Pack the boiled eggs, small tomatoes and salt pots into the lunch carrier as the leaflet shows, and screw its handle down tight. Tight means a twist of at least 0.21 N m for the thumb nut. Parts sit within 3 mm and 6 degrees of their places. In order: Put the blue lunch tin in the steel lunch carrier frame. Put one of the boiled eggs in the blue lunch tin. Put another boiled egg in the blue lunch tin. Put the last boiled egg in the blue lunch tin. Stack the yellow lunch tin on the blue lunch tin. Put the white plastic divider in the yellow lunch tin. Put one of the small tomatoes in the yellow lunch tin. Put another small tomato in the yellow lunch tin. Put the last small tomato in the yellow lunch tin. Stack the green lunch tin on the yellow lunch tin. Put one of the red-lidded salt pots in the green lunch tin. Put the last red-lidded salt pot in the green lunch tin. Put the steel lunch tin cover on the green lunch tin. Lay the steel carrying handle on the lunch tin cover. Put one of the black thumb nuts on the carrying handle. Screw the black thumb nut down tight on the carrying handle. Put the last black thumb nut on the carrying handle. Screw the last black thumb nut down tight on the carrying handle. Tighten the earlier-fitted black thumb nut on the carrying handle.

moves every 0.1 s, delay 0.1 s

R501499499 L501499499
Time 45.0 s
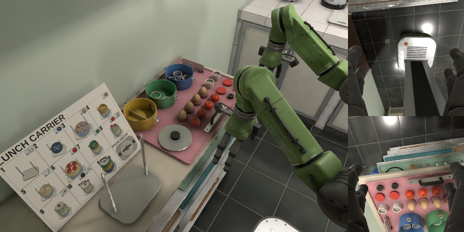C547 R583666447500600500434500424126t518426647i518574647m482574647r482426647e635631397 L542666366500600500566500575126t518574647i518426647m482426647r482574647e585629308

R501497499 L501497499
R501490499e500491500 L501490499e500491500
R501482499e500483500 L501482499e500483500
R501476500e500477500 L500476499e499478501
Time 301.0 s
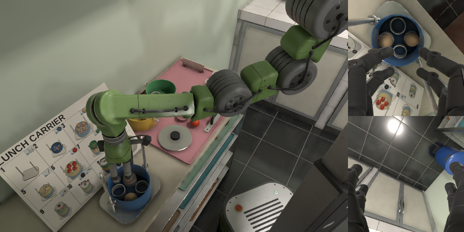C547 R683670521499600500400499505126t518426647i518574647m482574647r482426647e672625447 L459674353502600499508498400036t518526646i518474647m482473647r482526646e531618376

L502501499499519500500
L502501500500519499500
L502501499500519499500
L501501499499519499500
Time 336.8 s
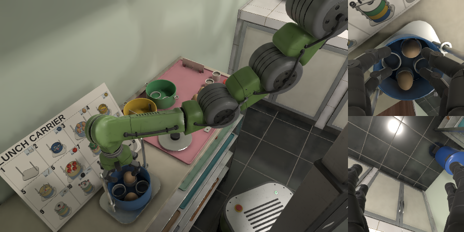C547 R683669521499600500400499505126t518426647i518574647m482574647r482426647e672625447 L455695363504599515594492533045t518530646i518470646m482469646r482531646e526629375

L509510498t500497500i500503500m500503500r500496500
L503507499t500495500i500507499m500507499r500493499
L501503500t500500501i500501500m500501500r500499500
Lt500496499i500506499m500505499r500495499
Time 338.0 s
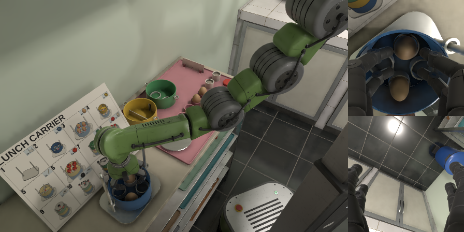C547 R683670521499600500400499505126t518426647i518574647m482574647r482426647e672625447 L458705362504599515594491532039t518528646i518473647m482473647r482527647e529632375

L502504500
hold
hold
hold
Li500501500m500501500r500499500
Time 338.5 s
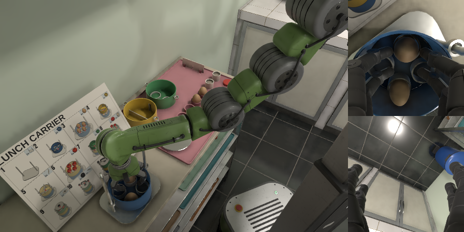C547 R683670521499600500400499505126t518426647i518574647m482574647r482426647e672625447 L458707363503599515594492532040t518528646i518472647m482473647r482527647e529633375

Lt500494499i500509498m500509498r500491498
Lt500498500i500502500m500502500r500498500
Lt500496500i500506499m500506499r500494499
Lt500495499i500507498m500509498r500493498
Lt500496499i500506498m500507498r500494498
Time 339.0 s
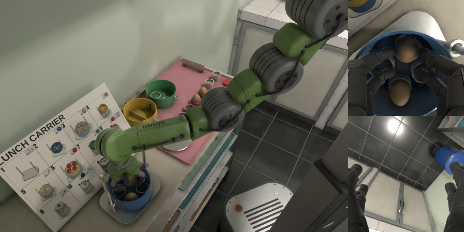C547 R683670521499600500400499505126t518426647i518574647m482574647r482426647e672625447 L458706362503599514594492532032t518525646i518477646m482475646r482522646e529633375

Lt500495499i500507499m500509498r500495499
Li500506499
L501499499t500493499i500508499m500506499r500496500
L501499499t500492498i500511497m500506499r500495499
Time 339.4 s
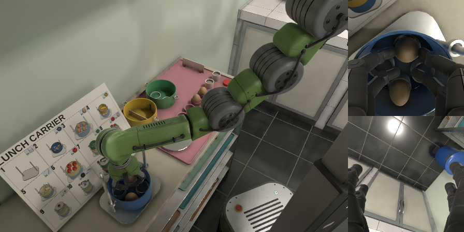C547 R683670521499600500400499505126t518426647i518574647m482574647r482426647e672625447 L458706363503599515594492532030t518524646i518478646m482483644r482516644e529633375

Lt500491497i500513496m500507498r500494498
Lt500489497i500515495m500507498r500493498
Lt500488497i500517495m500506498r500494498
Lt500487496i500518494m500505498r500494498
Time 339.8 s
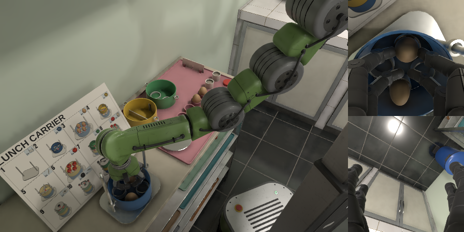C547 R683670521499600500400499505126t518426647i518574647m482574647r482426647e672625447 L458706362503599515594492532029t518523646i518478646m482491643r482509643e529633375

Li500519494m500505498r500495498
Lt500486495i500520493m500505498r500495498
Lt500485495i500522493m500506498r500495498
L501498500t500484494i500523491m500506497r500494497
L501497500t500483494i500524491m500507497r500492497
L502496500498498502500t500482493i500525490m500508496r500491496
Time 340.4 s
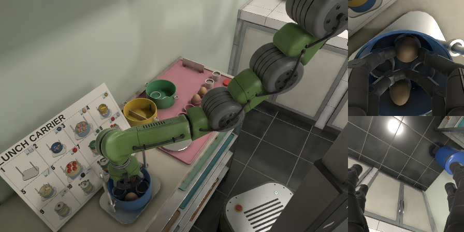C547 R683670521499600500400499505126t518426647i518574647m482574647r482426647e672625447 L458706362503599515594492532028t518522647i518479646m482494642r482506642e529633375

L503495501496493505500t500481493i500526489m500509495r500490495
L505497502495489507500t500480492i500527488m500511494r500490494
L506498503495488508500i500528487m500512494r500489494
L505498502496490506500t500479492i500530487m500513494r500488494
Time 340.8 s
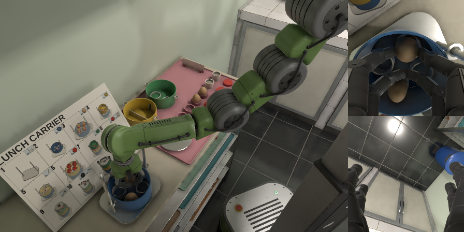C547 R683670521500600500400500505126t518426647i518574647m482574647r482426647e672625447 L458705363497599510591499541027t518522646i518479646m482494641r482505641e535636377

hold
hold
hold
L501500501500507501500
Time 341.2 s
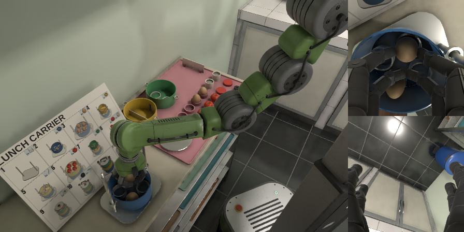C547 R683670521499600500400499505126t518426647i518574647m482574647r482426647e672625447 L459705363491599506587505548027t518521646i518479646m482495642r482506641e539639379

L500500501500514501500
L500500500500517501500
L500500500500517501500
L500500499500516501500
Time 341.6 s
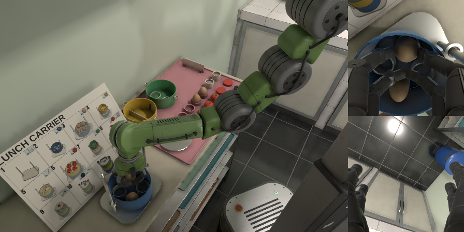C547 R683670521499600500400499505126t518426647i518574647m482574647r482426647e672625447 L458705363491599508594506534027t518521646i518479646m482495642r482506642e539638379

L499501499500514500500
L499500499500509500500
hold
L501499500
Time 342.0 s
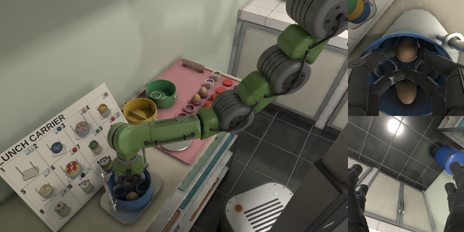C547 R683670521499600500400499505126t518426647i518574647m482574647r482426647e672625447 L458706363492599509599506516026t518521646i518479646m482495642r482506642e537638378

hold
Lt500481493i500528488m500510495r500489495
L501499499500500501500t500484494i500524490m500507497r500493497
L501499499500501502500t500486495i500522492m500504498r500495498
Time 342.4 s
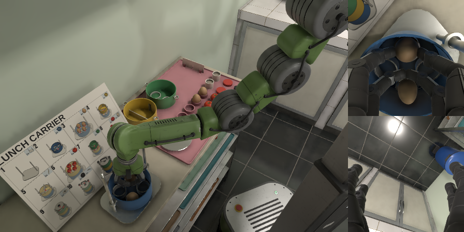C547 R683670521499600500400499505126t518426647i518574647m482574647r482426647e672625447 L458706364492599509599506515027t518521646i518479646m482495642r482506642e537638378

L501498498499501502500t500487496i500520493m500503499r500497499
L501498498499501502500t500488496i500518493m500502499r500498499
Li500517494m500501499r500499499
Lt500489496m500500499r500499499
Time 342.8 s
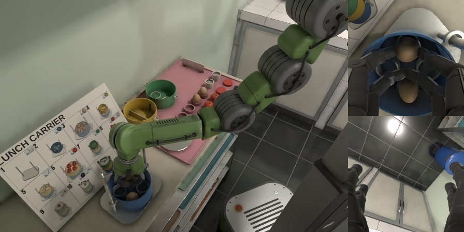C547 R683670521499600500400499505126t518426647i518574647m482574647r482426647e672625447 L458705363490599508599509514027t518522647i518479647m482494642r482506642e538638378

Li500516494r500500499
hold
Lt500492497i500512496m500501500r500500501
Lt500497499i500504499m500500501r500499500
Lt500501500i500499500m500499500r500499500
Lt500501500i500499500m500499500r500501500
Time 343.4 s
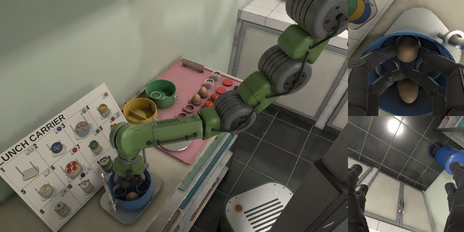C547 R683670521499600500400499505126t518426647i518574647m482574647r482426647e672625447 L458705363490599508599509514029t518523647i518478647m482492642r482507642e539638378

Lt500502500i500498500m500498500r500502500
Lt500502500i500498500m500497500r500503500
Lt500505500i500495500m500491501r500509501
Lt500503500i500497500m500487503r500514503
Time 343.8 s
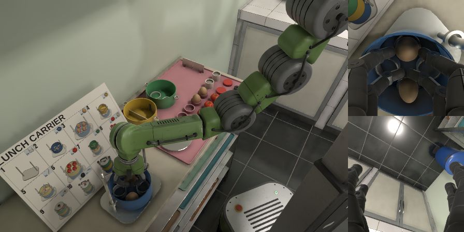C547 R683670521499600500400499505126t518426647i518574647m482574647r482426647e672625447 L458705363490599508599509514034t518526647i518476647m482490642r482509642e539638378

Lt500501500m500487504r500514504
Lt500499500m500490503r500510503
Lm500494502r500506502
hold
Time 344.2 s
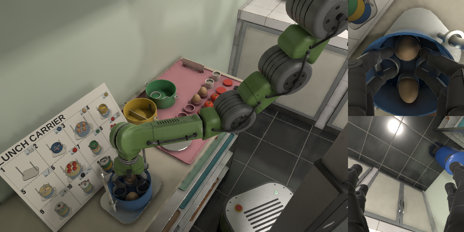C547 R683670521499600500400499505126t518426647i518574647m482574647r482426647e672625447 L458705363490599508599509514038t518528647i518473647m482476646r482524646e539638378

Lm500498500r500502500
hold
Lm500499500r500501500
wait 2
L501495499
L500490499
L500485500
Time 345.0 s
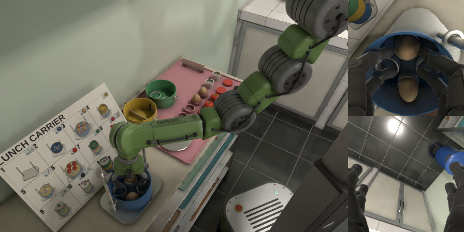C547 R683670521499600500400499505126t518426647i518574647m482574647r482426647e672625447 L458704363490599508599509514038t518527647i518473647m482473647r482526647e539638378

L501482500
L501478499
L501475498
L502470498
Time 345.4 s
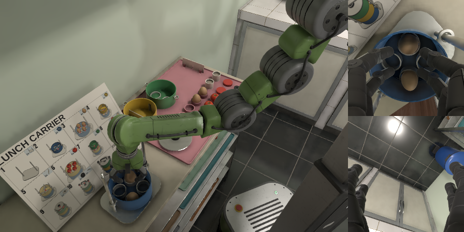C547 R683670521499600500400499505126t518426647i518574647m482574647r482426647e672625447 L458696363489599508599510514038t518527647i518473647m482473647r482526647e539638378

L503467499500501499500t500502500i500497500m500497500r500503500
L505464499500507499500t500507500i500492500m500492500r500508500
L508464498500514499500t500513500i500487500m500487500r500514500
L510463497499518498500t500516500i500483500m500483500r500517500e498483498
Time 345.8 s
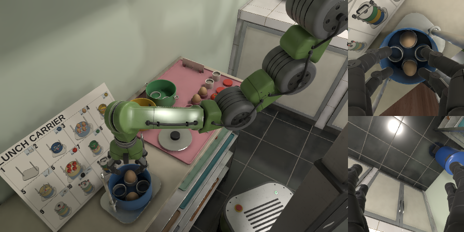C547 R683670521499600500400499505126t518426647i518574647m482574647r482426647e672625447 L459683363490599509599509507047t518532647i518469647m482469647r482531647e538635378

L511462498499519498500
L512462498499519498500
L512462498499519498500
L511462497498518498500
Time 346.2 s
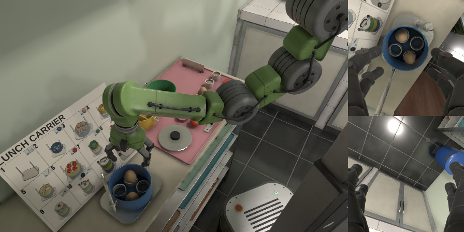C547 R683670521499600500400499505126t518426647i518574647m482574647r482426647e672625447 L463668362494599509598508481075t518545647i518455647m482455647r482545647e538628378

L511462497498518499500e503466500
L513463497499519499500e507460501
L515465498499519499500e508462502
L516473498499519498500
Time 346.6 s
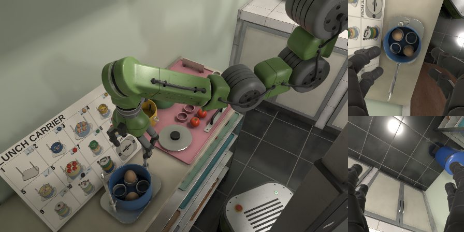C547 R683670521499600500400499505126t518426647i518574647m482574647r482426647e672625447 L468652361497600508590506456075t518545647i518454647m482454647r482546647e540616378

L516482498498519498500
L513491499499519499500
L510496499499518499500
L510500499499518499500e504499502
